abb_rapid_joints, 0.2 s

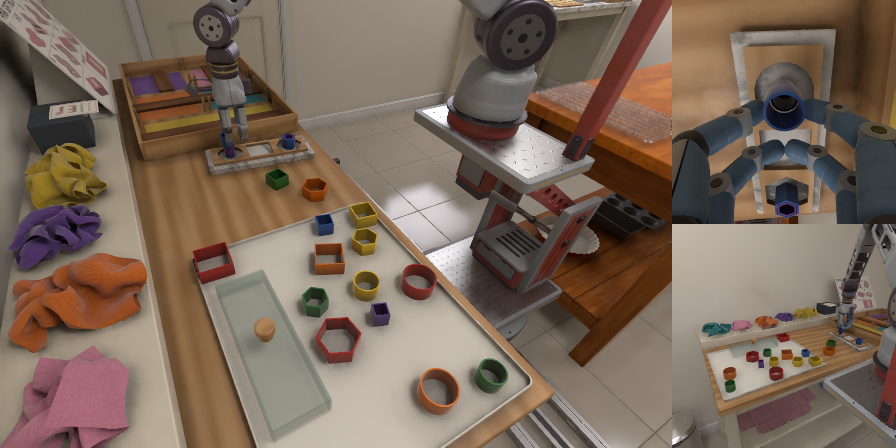R joints 31 47 97 0 36 65, 734 -306 913, 0 0 -100, -11 -99 0, 27, tips 18 -21 147, 18 22 146, -18 8 142, -18 -7 142. Torso joints 504. Base. Camera 914 527 1359, -37 -65 -67, -88 47 4
MoveAbsJ [31.3,46.9,97.1,0.3,36.1,65.0], vmax, fine, tool0;
g_MoveTo 26.8;
Set_thumb [18.4,-20.6,146.6];
Set_index [18.4,22.2,146.4];
Set_middle [-18.4,7.7,142.3];
Set_ring [-18.4,-7.4,142.4];
Set_torso [504.0];
Set_base [0.0,0.0,0.0];

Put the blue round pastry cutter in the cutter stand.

MoveAbsJ [31.3,47.2,97.1,0.3,35.7,65.0], vmax, fine, tool0;
g_MoveTo 11.9;
Set_thumb [18.4,-9.9,142.8];
Set_index [18.4,7.3,141.8];
Set_middle [-18.4,7.6,142.3];
Set_ring [-18.4,-6.5,141.6];
Set_base [0.0,0.1,0.0];
